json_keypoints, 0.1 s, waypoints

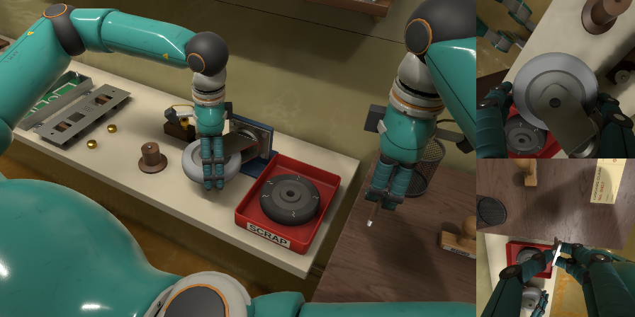R 391 -318 227, 1 1 -100, -98 -21 -1, 2, tips 0 -11 145, 12 12 146, -12 4 145. L 449 11 81, 0 0 -100, 80 60 0, 126, tips 0 76 146, 12 -74 146, -12 -74 146. Base. Camera -20 -330 624, 63 37 -69, 52 -86 1
{"right": {"points": [390.0, -319.3, 346.5, 402.1, -316.1, 226.7, 380.4, -320.8, 226.4], "thumb": [0.0, -11.3, 144.9], "index": [11.5, 12.2, 146.1], "middle": [-11.5, 3.8, 145.2]}, "left": {"points": [449.3, 10.6, 200.6, 507.8, 54.5, 80.7, 391.2, -33.4, 80.6], "thumb": [0.0, 75.6, 145.6], "index": [11.5, -73.9, 146.4], "middle": [-11.5, -73.9, 146.5]}, "base": [0.0, 0.0, 0.000]}

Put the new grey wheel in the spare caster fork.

{"right": {"points": [390.8, -318.4, 346.7, 401.6, -315.7, 226.8, 382.1, -320.1, 226.6], "thumb": [0.0, 3.4, 138.0], "index": [11.5, -0.4, 140.5], "middle": [-11.5, -6.0, 140.5]}, "left": {"points": [450.5, 10.4, 214.6, 507.8, 54.4, 94.2, 390.6, -32.5, 95.1], "thumb": [0.0, 75.9, 145.7], "index": [11.5, -73.3, 146.5], "middle": [-11.5, -73.3, 146.6]}, "base": [0.6, 0.5, 0.001]}
